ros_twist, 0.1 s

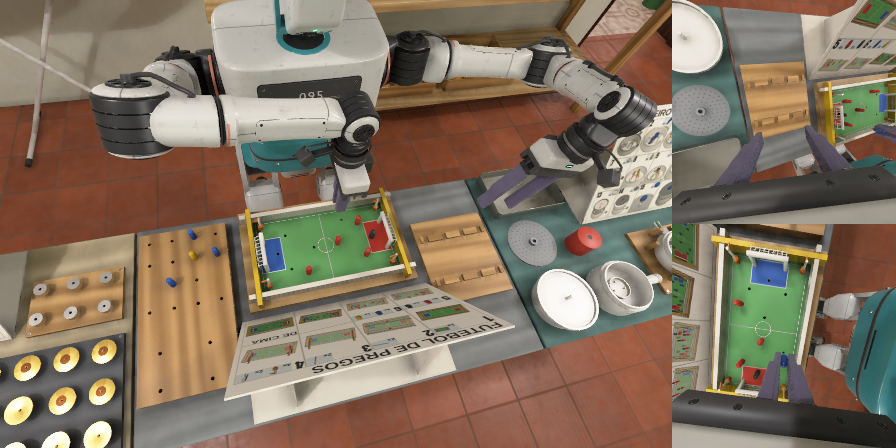R 306 35 93, 0 -1 -100, -100 0 0, 12. L 390 364 139, 0 -34 -94, 0 -94 34, 76. Base. Camera 672 -116 747, -43 18 -89, 23 97 8

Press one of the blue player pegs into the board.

right_twist: {linear: {x: 0.002, y: 0.039, z: -0.132}, angular: {x: 0.00, y: 0.00, z: 0.00}}
right_gripper: {position: 0.000}
left_twist: {linear: {x: 0.000, y: 0.000, z: 0.000}, angular: {x: 0.00, y: 0.00, z: 0.00}}
left_gripper: {position: 0.076}
cmd_vel: {linear: {x: 0.000, y: 0.000}, angular: {z: 0.00}}
